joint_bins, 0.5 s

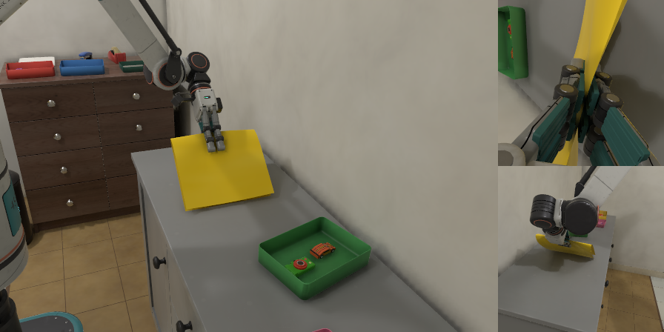R joints -12 53 146 -46 99 10, 660 -44 120, -1 -72 -69, 2 69 -72, 2. Torso joints 115. Camera 314 -1028 580, 37 81 -45, 92 -40 4

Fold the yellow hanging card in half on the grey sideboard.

117 173 149 81 146 124 10 128
